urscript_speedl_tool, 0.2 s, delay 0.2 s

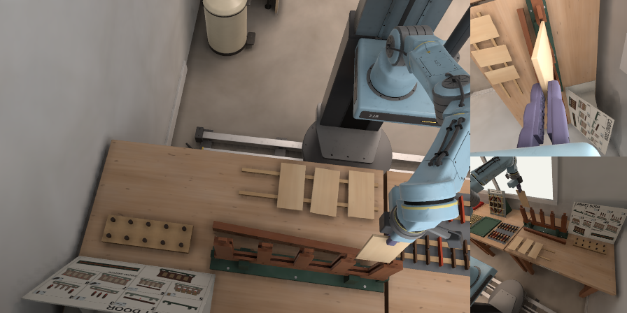R 305 871 204, -2 99 -11, -14 -11 -98, 5. Base. Camera 1287, -2 91 41, 100 2 0

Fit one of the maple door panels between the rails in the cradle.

speedl(in_tool([0.002, 0.006, 0.058, 0.10, -0.02, 0.00]), a=5)
rq_move(255)
set_base([0.000, 0.000, 0.00])
